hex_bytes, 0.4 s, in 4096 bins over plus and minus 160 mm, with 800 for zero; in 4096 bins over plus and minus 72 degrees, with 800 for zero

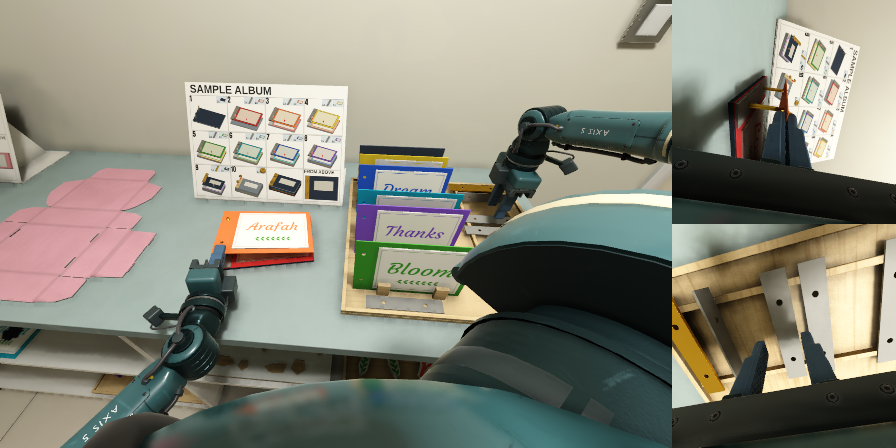R 391 429 501, 0 100 0, -8 0 -100, 38. L -239 430 361, -13 9 99, 10 -99 10, 1. Base. Head -36 44. Camera 486, 0 70 72, 100 0 0

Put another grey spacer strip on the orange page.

7F47FC932800800800A6D7F77DD80E800800800FFF800800800800800
